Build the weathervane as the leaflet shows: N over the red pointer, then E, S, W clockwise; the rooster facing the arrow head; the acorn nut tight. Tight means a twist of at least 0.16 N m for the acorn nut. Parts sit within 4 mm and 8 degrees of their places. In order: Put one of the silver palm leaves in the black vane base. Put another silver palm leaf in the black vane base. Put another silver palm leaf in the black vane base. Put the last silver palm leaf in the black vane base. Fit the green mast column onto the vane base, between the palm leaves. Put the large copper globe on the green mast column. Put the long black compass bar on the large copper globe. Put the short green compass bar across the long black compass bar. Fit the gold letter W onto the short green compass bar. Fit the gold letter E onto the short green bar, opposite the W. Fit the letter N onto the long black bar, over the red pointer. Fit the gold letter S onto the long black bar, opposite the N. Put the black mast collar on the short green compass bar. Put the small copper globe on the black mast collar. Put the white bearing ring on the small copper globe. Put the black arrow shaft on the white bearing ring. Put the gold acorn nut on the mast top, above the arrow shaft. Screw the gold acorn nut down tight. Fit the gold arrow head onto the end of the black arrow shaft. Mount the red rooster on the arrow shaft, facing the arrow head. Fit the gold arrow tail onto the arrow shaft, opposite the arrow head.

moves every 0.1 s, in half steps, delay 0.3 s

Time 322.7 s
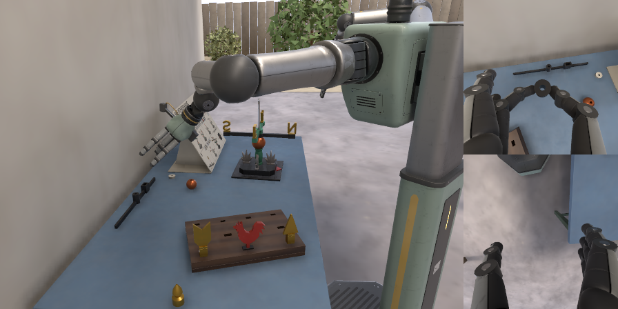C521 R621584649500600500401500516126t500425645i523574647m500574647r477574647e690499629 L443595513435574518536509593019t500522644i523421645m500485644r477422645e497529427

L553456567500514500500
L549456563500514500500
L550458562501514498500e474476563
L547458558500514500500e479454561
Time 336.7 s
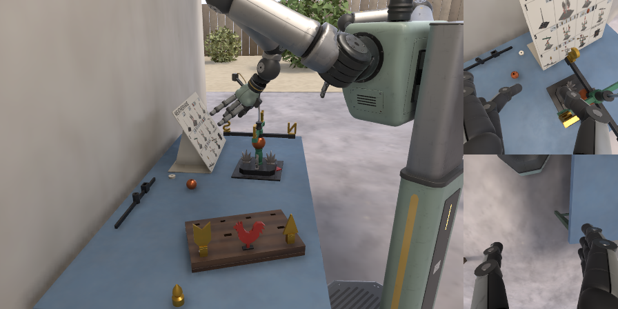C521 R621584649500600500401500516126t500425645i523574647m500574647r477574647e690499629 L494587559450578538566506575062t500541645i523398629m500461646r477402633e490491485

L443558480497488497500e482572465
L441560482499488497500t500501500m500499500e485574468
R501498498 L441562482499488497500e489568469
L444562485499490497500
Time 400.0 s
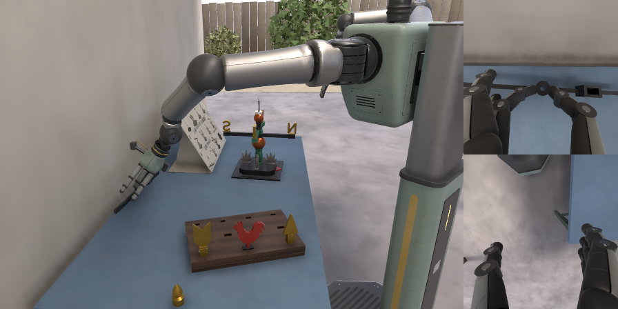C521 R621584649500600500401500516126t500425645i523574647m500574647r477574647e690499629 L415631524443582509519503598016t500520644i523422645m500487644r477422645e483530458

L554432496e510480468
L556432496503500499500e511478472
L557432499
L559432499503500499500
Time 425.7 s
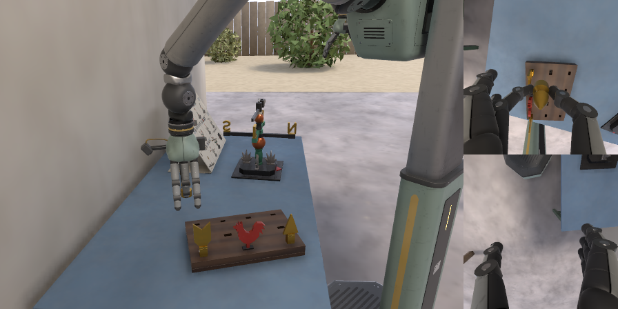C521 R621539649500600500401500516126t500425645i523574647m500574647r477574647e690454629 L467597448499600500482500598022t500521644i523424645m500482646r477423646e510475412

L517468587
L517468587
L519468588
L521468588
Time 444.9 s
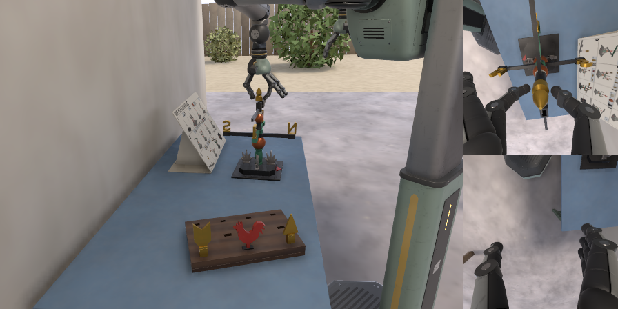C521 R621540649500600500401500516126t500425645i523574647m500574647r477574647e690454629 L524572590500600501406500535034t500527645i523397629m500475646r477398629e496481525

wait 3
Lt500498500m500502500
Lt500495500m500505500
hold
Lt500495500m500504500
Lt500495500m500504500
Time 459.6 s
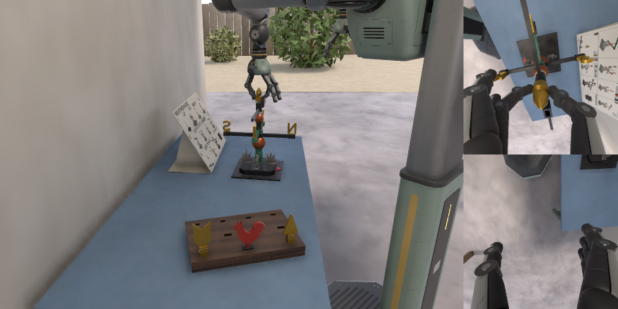C521 R621540649500600500401500516126t500425645i523574647m500574647r477574647e690454629 L524573590500600501418499557022t500521645i523422645m500481646r477422645e496483525

L501498496502560501500
L501498498500560500500
L501498498500556500500
L501498496500534500500
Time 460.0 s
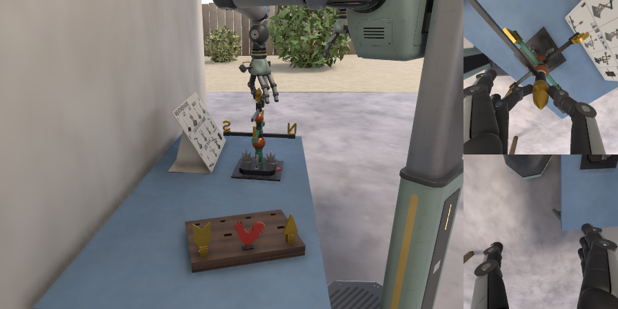C521 R621540649500600500401500516126t500425645i523574647m500574647r477574647e690454629 L524573590500600501453499588022t500521645i523422645m500481646r477422645e496481525

hold
hold
Lt500494498m500510497e497518501
Lt500498499m500503499
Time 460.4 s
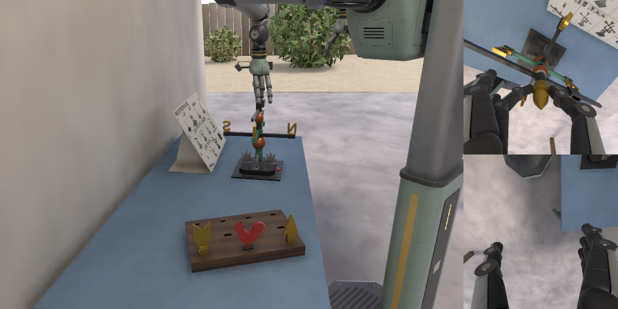C521 R621540649500600500401500516126t500425645i523574647m500574647r477574647e690454629 L524573590500600501483499598022t500521645i523422645m500481646r477422645e497480525

Lt500501500m500499500
hold
Lt500501500m500499500
Lt500501500m500499500
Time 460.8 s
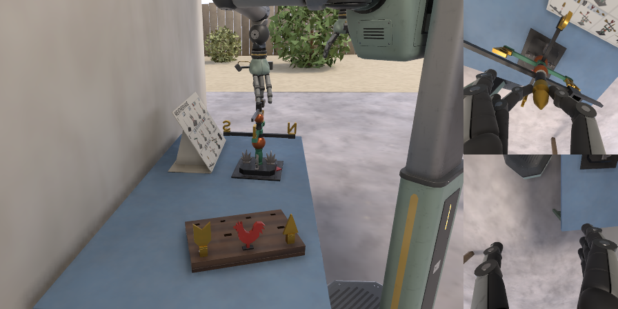C521 R621540649500600500401500516126t500425645i523574647m500574647r477574647e690454629 L524573590500600501482500598023t500521645i523422645m500481647r477422645e496482525

Lt500503500m500497500
Lt500505500m500496500
Lt500503500i500497499r500497499
L499498497i500487493r500488493
Li500486492r500486492
Li500486492r500486492
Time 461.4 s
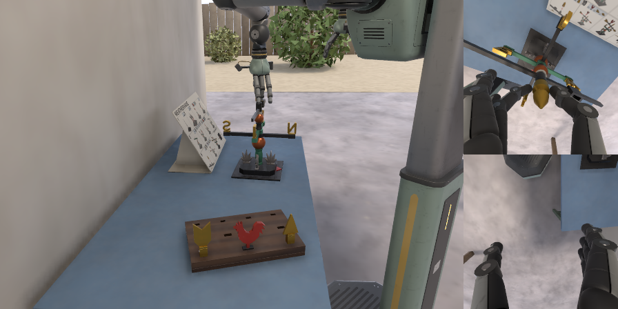C521 R621540649500600500401500516126t500425645i523574647m500574647r477574647e690454629 L524573590500600501482500598031t500525645i523422645m500476647r477422645e496482525

Li500487491r500489493
Li500490492r500491493
Lr500493494
Li500497497
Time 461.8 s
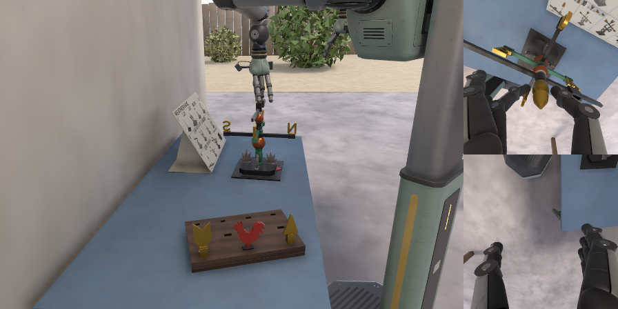C521 R621540649500600500401500516126t500425645i523574647m500574647r477574647e690454629 L524572590500600500482500598033t500526645i523406636m500475647r477407636e496482525

Lr500497497
hold
Lr500499499
Lr500499500
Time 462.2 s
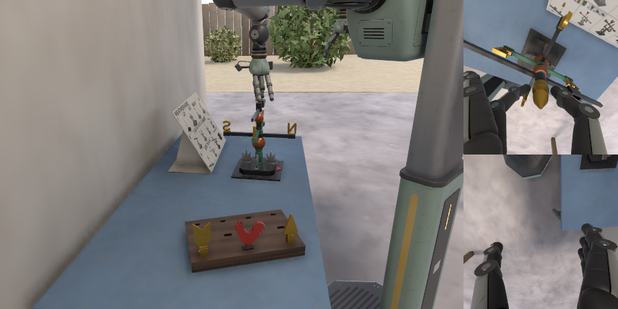C521 R621540649500600500401500516126t500425645i523574647m500574647r477574647e690454629 L524572590500600501482500598033t500526645i523401632m500475647r477399630e496482525

Li500496496
hold
hold
Lt500498500i500497497m500502500
Lt500495500m500505500
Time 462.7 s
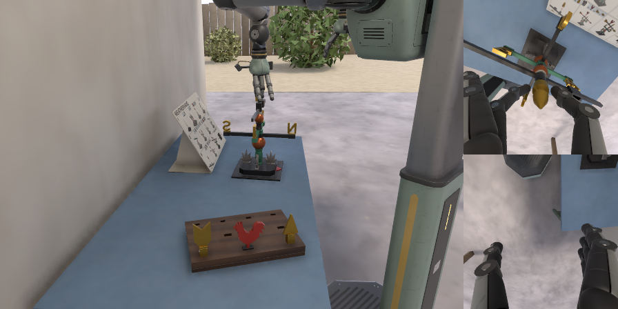C521 R621540649500600500401500516126t500425645i523574647m500574647r477574647e690454629 L524572590500600501482500598033t500526645i523401632m500475647r477397629e496482525

Lt500495500m500505500
Lt500495500m500505500
Lt500495500m500505500
Lt500499499m500503499
Lt500496498i500497498m500507497r500501501
Lt500493497i500501500m500512495r500505504
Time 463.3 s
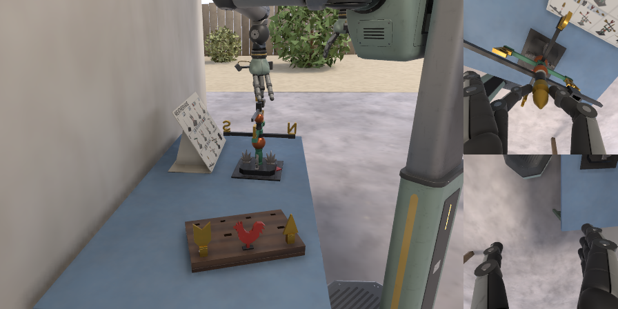C521 R621540649500600500401500516126t500425645i523574647m500574647r477574647e690454629 L524572590500600501482500598024t500521645i523401633m500480647r477397629e496482525

Lt500491497i500504503m500513495r500508506
Li500506505
Li500506505m500513496r500506505
Li500507505r500507504
Lr500507504
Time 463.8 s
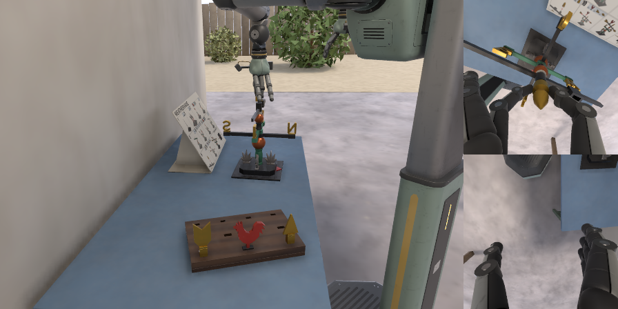C521 R621540649500600500401500516126t500425645i523574647m500574647r477574647e690454629 L524573590500600500482500598022t500521645i523403634m500481646r477404634e496482525

Li500504503r500507504
Li500504503r500507504
hold
Li500500499r500507504
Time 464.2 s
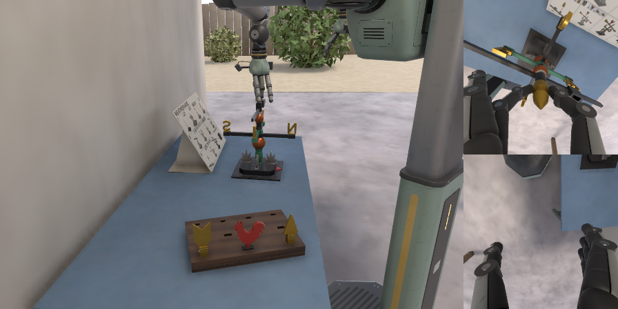C521 R621540649500600500401500516126t500425645i523574647m500574647r477574647e690454629 L524573590500600500482500598022t500521645i523411640m500481646r477412639e496482525

hold
Lr500505502
hold
hold
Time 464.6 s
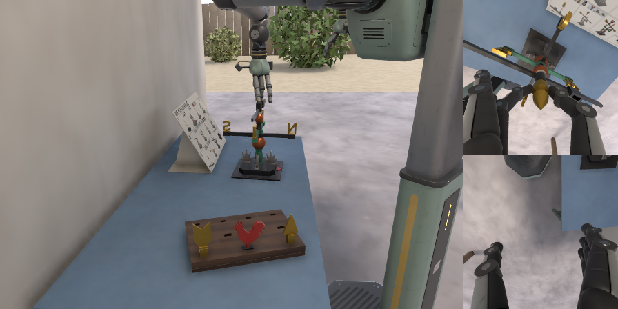C521 R621540649500600500401500516126t500425645i523574647m500574647r477574647e690454629 L524573590500600500482500598022t500521645i523414642m500481646r477419644e496482525

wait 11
L499498496500504500500
L499498496500514500500
L499498497500524500500
L499498496502530501500
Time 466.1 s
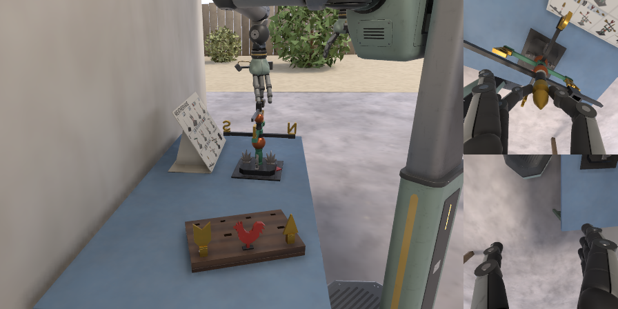C521 R621540649500600500401500516126t500425645i523574647m500574647r477574647e690454629 L524573590500600500483500599022t500521645i523416643m500481646r477423645e496482525

L501498496502532501500
L499498496500530500500
L499498497500530500500
L501498498500530500500
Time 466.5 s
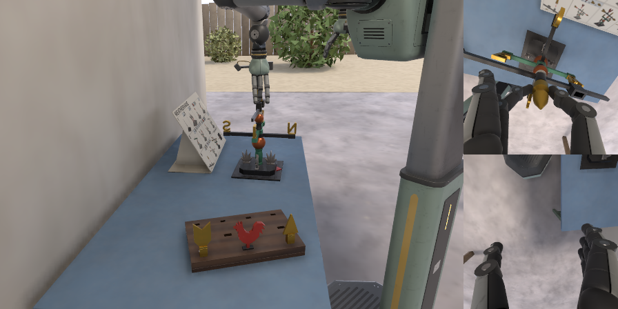C521 R621540649500600500401500517126t500425645i523574647m500574647r477574647e690454629 L524573590500600501501499600022t500521645i523416643m500481646r477423645e496481525

L501498496500530500500
L499498496500530500500
L499498497500530500500
L501498498502532501500
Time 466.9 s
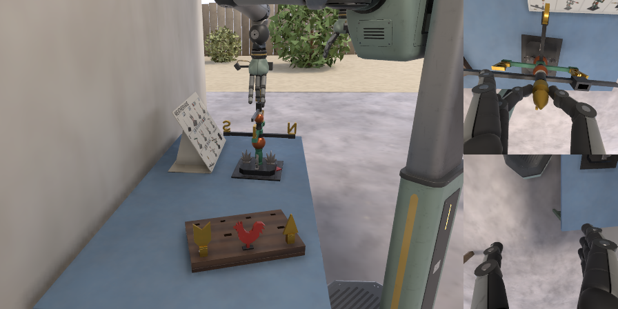C521 R621540649500600500401500516126t500425645i523574647m500574647r477574647e690454629 L524573590500600500524500597022t500521645i523416643m500481646r477423645e497480526

L501498496502532501500
L499498496500530500500
L499498497500530500500
L499498497500530500500
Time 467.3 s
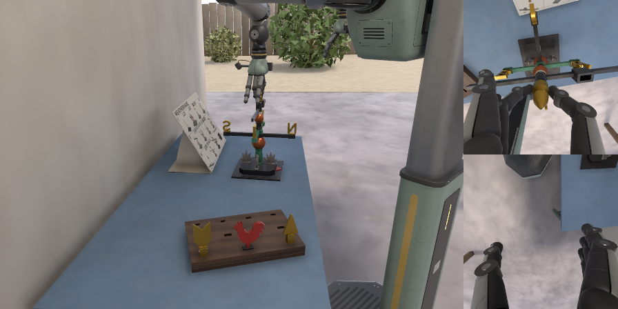C521 R621540649500600500401500516126t500425645i523574647m500574647r477574647e690454629 L524573590500600501547499589022t500521645i523416643m500481647r477423645e497479526

L501498496500530500500
L501498496500530500500
L501498496502528501500
L499498496502516501500
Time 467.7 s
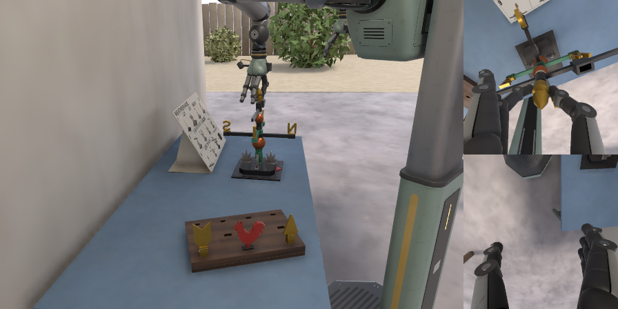C521 R621540649500600500401500516126t500425645i523574647m500574647r477574647e690454629 L524573590500600500565500576022t500521645i523416643m500481646r477423645e497477526

hold
hold
L501498498500506500500
L501498498500528500500
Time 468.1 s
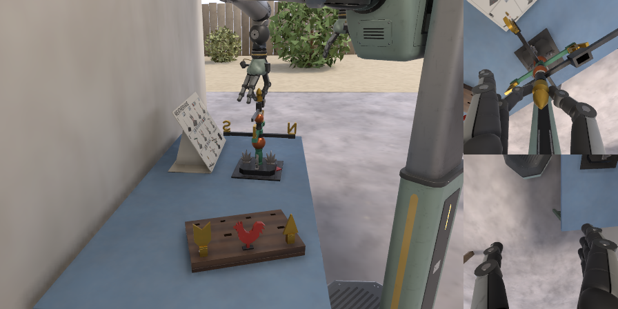C521 R621540649500600500401500516126t500425645i523574647m500574647r477574647e690454629 L524573590500600501577500564022t500521645i523416643m500481646r477423645e497477526

L499498496500550500500
L499498496500560500500
L501498498500560500500
L499498496500560500500
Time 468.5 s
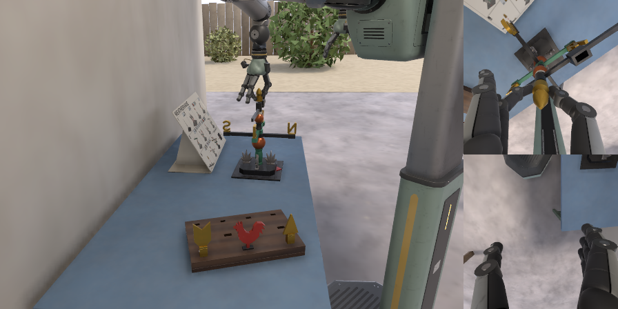C521 R621540649500600500401500516126t500425645i523574647m500574647r477574647e690454629 L524573590500600501585500552022t500521645i523416643m500481646r477423645e497476526

L499498496500560500500
L499498496500560500500
L499498496502562501500
L499498496502554501500
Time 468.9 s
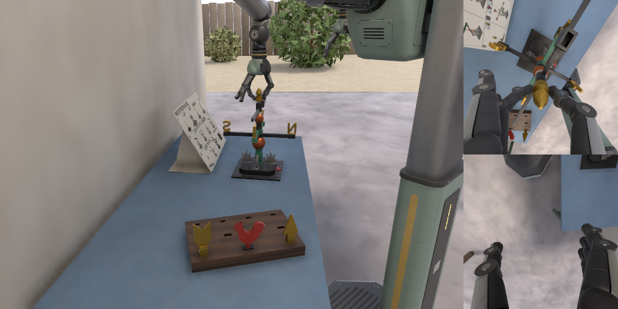C521 R621540649500600500401500516126t500425645i523574647m500574647r477574647e690454629 L524573590500600500600500509022t500521645i523416643m500481646r477423645e498473527

L499498496500534500500
hold
hold
Li500495497m500512496
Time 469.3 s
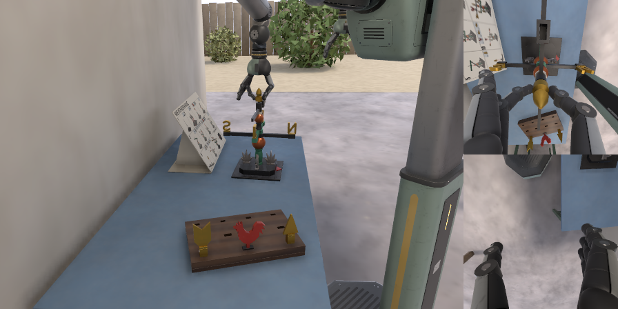C521 R621540649500600500401500517126t500425645i523574647m500574647r477574647e690454629 L524573590500600501595500468022t500521645i523416643m500481647r477423645e499470527

Lt500496499i500498499m500506498
Lt500501500i500501500m500500501
Li500502501m500499500
Lt500501500
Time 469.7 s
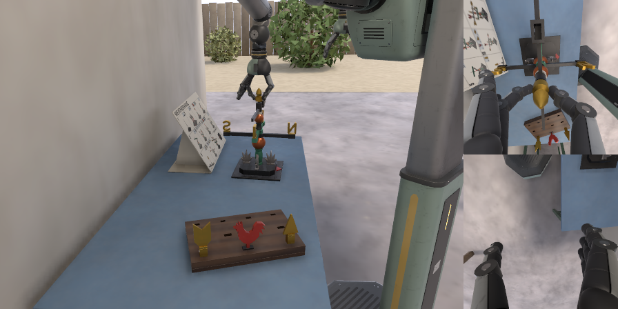C521 R621540649500600500401500516126t500425645i523574647m500574647r477574647e690454629 L524573590500600501594500466022t500521645i523415642m500481647r477423645e499470527

Lt500501500m500499499
Lt500502500i500497499m500498500r500497499
Lt500504500i500496498m500496500r500495498
Lr500496498
Lt500502500i500494496r500490495
Li500490492r500486492
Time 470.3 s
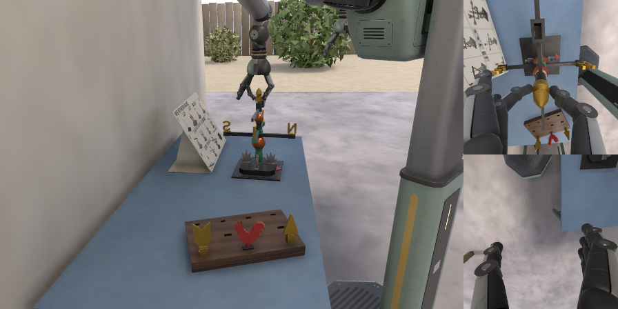C521 R621540649500600500401500516126t500425645i523574647m500574647r477574647e690454629 L524573590500600501594500466027t500523645i523414642m500479647r477421645e499470527

Li500490493r500485490
Li500492494r500488492
Li500495496r500491493
Li500495496
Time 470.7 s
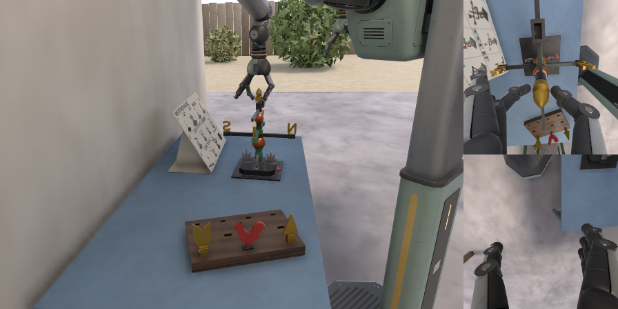C521 R621540649500600500401500516126t500425645i523574647m500574647r477574647e690454629 L524573590500600501594500466033t500526645i523408638m500476647r477409638e499470527

Lr500497497
Li500496496
Lr500499499
hold
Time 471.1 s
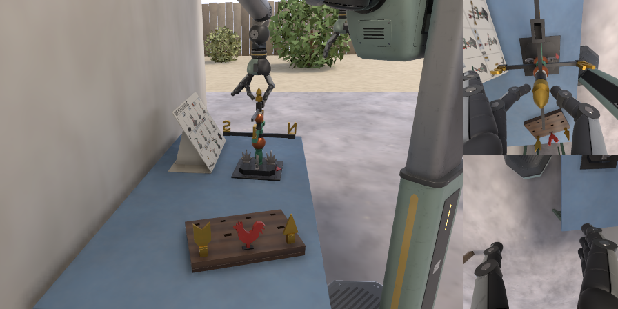C521 R621540649500600500401500516126t500425645i523574647m500574647r477574647e690454629 L524573590500600501594500466033t500526645i523401632m500476647r477398630e499470527

Lr500497498
Lr500497497
Lr500498498
hold
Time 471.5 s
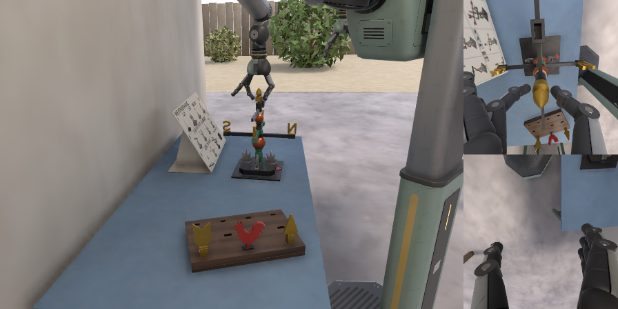C521 R621540649500600500401500516126t500425645i523574647m500574647r477574647e690454629 L524573590500600501594500466033t500526645i523398629m500476647r477400631e499470527

hold
L501498498500484500500
L501498498500460500500
L501500496500444500500
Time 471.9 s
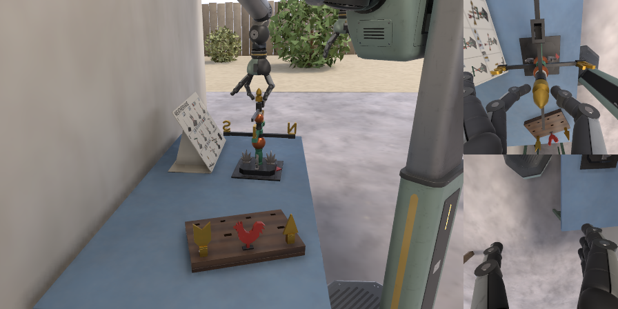C521 R621540649500600500401500516126t500425645i523574647m500574647r477574647e690454629 L524573590500600501594500466033t500526645i523398629m500476647r477397629e499470527

L499500496500440500500
L499500496501438498500
L499498496500438500500
L499498496500438500500
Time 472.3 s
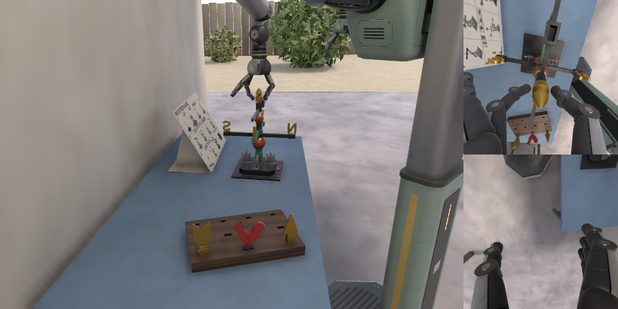C521 R621540649500600500401500516126t500425645i523574647m500574647r477574647e690454629 L524573590500600500600500503033t500526645i523398629m500476647r477397629e498473527

L501498498500440500500
L499498497500440500500
L501498496500440500500
L499500496500440500500
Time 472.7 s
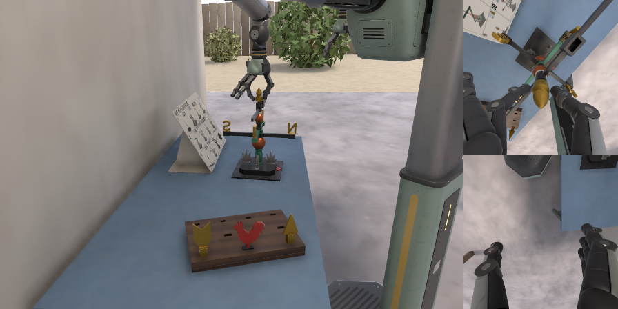C521 R621540649500600500401500516126t500425645i523574647m500574647r477574647e690454629 L524573590500600500588500547033t500526645i523398629m500476647r477397629e497476526

L499500497500440500500
L499498496500438500500
L501498496501440498500
L501498498500440500500
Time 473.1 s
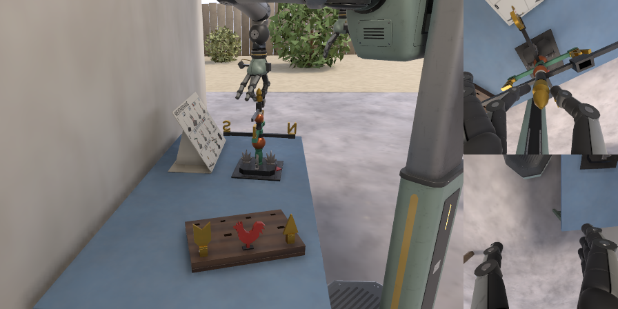C521 R621540649500600500401500516126t500425645i523574647m500574647r477574647e690454629 L524573590500600500557500582033t500526645i523398629m500476647r477397629e497479526

L501500498500440500500
L501498498500440500500
L499498496500438500500
L501498496500438500500
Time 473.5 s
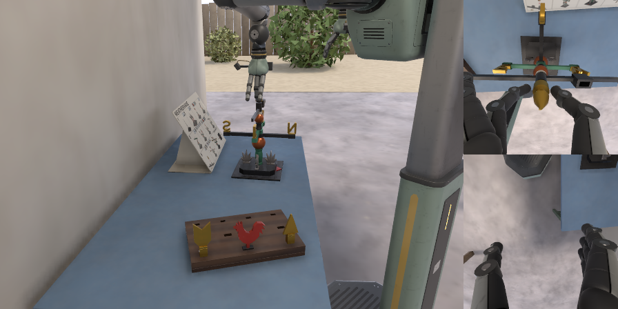C521 R621540649500600500401500516126t500425645i523574647m500574647r477574647e690454629 L524573590500600500515500599033t500526645i523398629m500476647r477397629e497482525

L501500496500440500500
L499498497500440500500
L499498496500438500500
L501498496500440500500
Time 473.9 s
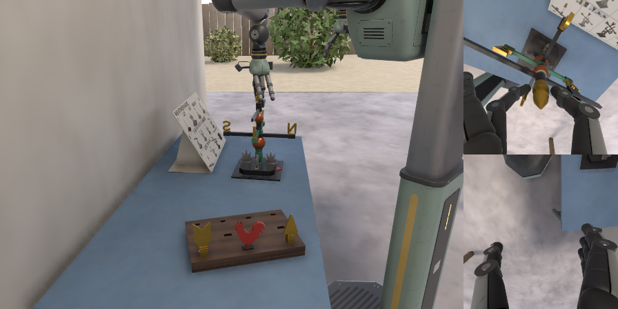C521 R621540649500600500401500516126t500425645i523574647m500574647r477574647e690454629 L524573590500600500469500595033t500526645i523398629m500476647r477397629e496485525

L499500496500440500500
L499500497502440501500
L499498496502438501500
L501498496501440498500
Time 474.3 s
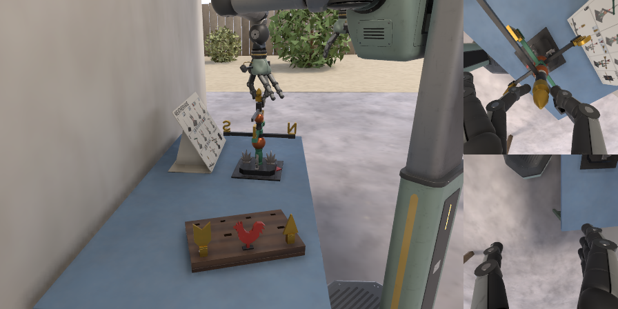C521 R621540649500600500401500516126t500425645i523574647m500574647r477574647e690454629 L524573590500600500430500571033t500526645i523398629m500476647r477397629e496487525

L501498496501456498500
L501500496500480500500
hold
L501498498
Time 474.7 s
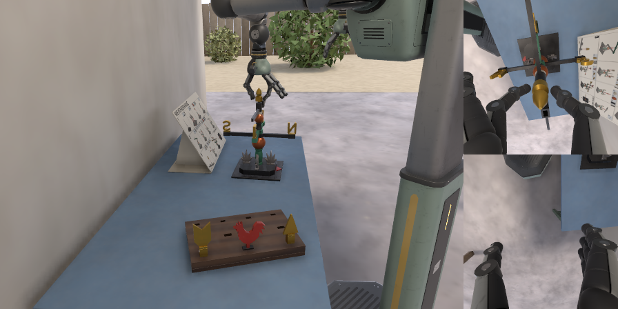C521 R621540649500600500401500516126t500425645i523574647m500574647r477574647e690454629 L524573590500600501407500536033t500526645i523398629m500476647r477397629e496489524

hold
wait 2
Lt500498500m500503500
Lt500495500m500505500
Lm500505500
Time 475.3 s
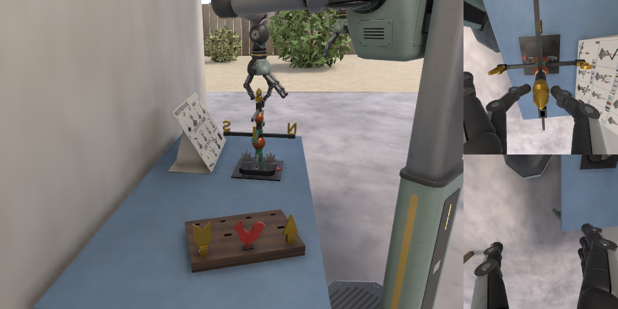C521 R621540649500600500401500517126t500425645i523574647m500574647r477574647e690454629 L524573590500600501406500534033t500526645i523398629m500476647r477397629e496488525

Lt500495500m500505500
Lt500495500m500506500
Lt500498499m500504498
Lt500495498i500503503m500509497r500504503
Lt500492497i500506505m500513495r500506505
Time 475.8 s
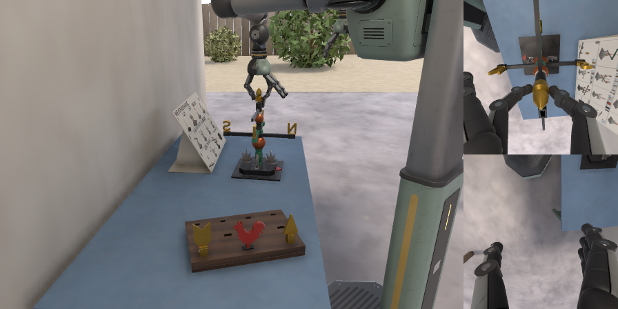C521 R621540649500600500401500516126t500425645i523574647m500574647r477574647e690454629 L524573590500600501406500534024t500521645i523398629m500480647r477397629e496488525

Li500506505m500513495r500506505
Lt500491497i500506505m500514495r500506505
Li500506505r500506505
Li500507505r500507505
Li500507505r500507504
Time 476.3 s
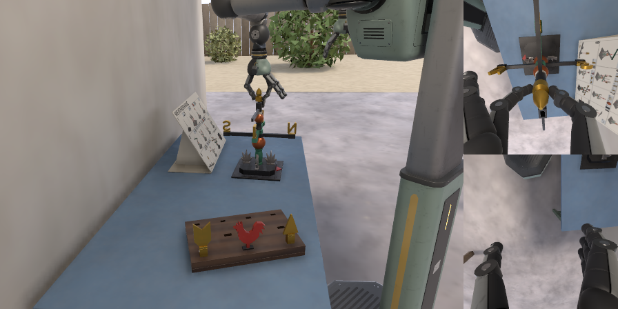C521 R621540649500600500401500516126t500425645i523574647m500574647r477574647e690454629 L524573590500600501406500534022t500521645i523403634m500481646r477403634e496488525

Li500507504r500506504
Li500506504r500507504
Li500505503r500507504
Li500504502r500505502
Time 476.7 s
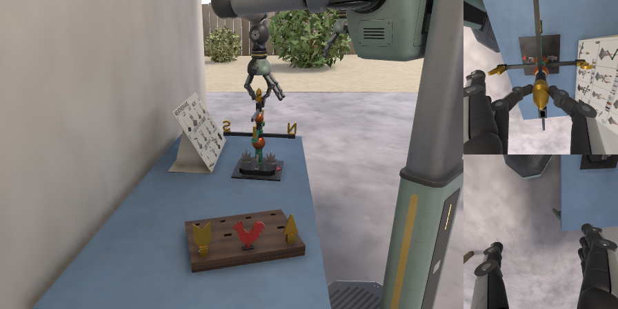C521 R621540649500600500401500516126t500425645i523574647m500574647r477574647e690454629 L524573590500600501406500534022t500521645i523410639m500481646r477412640e496488525

Li500502501r500503502
Li500502501r500503501
hold
hold
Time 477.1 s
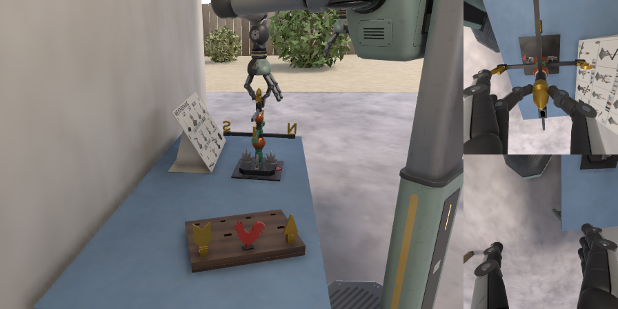C521 R621540649500600500401500516126t500425645i523574647m500574647r477574647e690454629 L524573590500600501406500534022t500521645i523417643m500481646r477418644e496488525

Li500502501r500502501
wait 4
L499498496500508500500
L499498496500536500500
L499498496500566500500
L499498496500578500500
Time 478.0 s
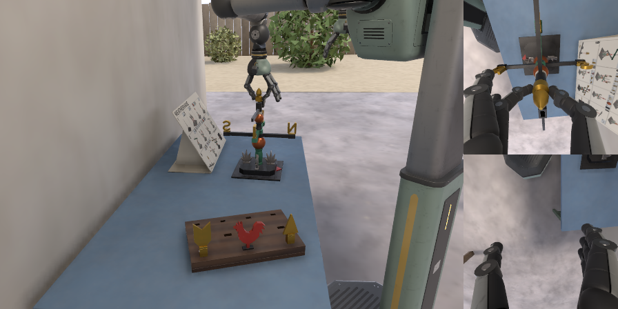C521 R621540649500600500401500516126t500425645i523574647m500574647r477574647e690454629 L524573590500600501406500535022t500521645i523419644m500481646r477423645e496488525

L499498496500578500500
L499498496502580501500
L501498496502580501500
L499498497500578500500
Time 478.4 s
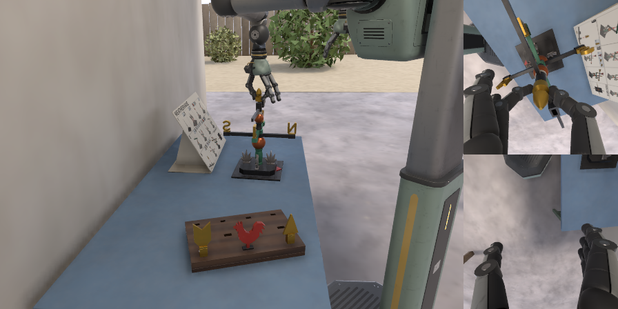C521 R621540649500600500401500517126t500425645i523574647m500574647r477574647e690454629 L524573590501600500433500574022t500521645i523419644m500481646r477423645e496486525

L499498497499578502500
L501498496501578503500
L499498496502578501500
L499498496500578500500
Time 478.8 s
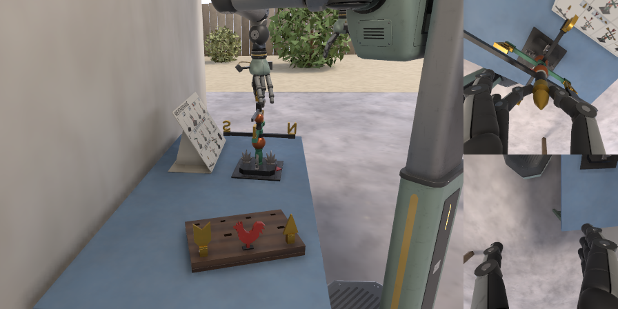C521 R621540649500600500401500516126t500425645i523574647m500574647r477574647e690454629 L524573590501600500486500599022t500521645i523419644m500481646r477423645e496484525

L499498496500578500500
L499498496500580500500
L501498496500580500500
L501498498500578500500
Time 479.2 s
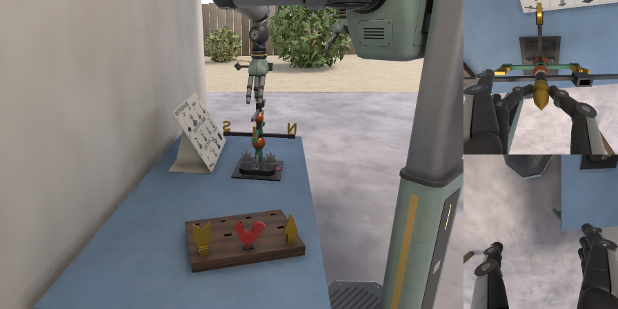C521 R621540649500600500401500516126t500425645i523574647m500574647r477574647e690454629 L524573590500600500544500590022t500521645i523419644m500482646r477423645e497481525

L501498498502578501500
L501496496502578501500
L499498496500578500500
L499498497500578500500
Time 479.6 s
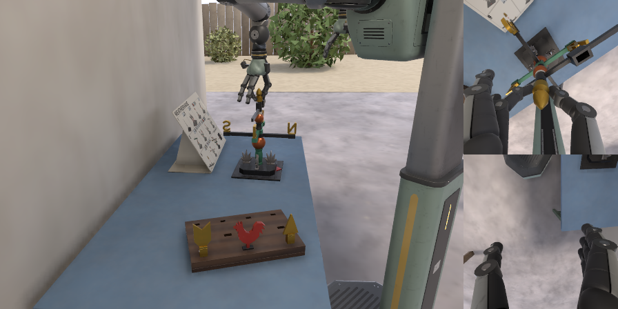C521 R621540649500600500401500516126t500425645i523574647m500574647r477574647e690454629 L524573590500600500587500548022t500521645i523419644m500482646r477423645e497477526

L501498498500578500500
L501498496502570501500
L499498496502544501500
hold
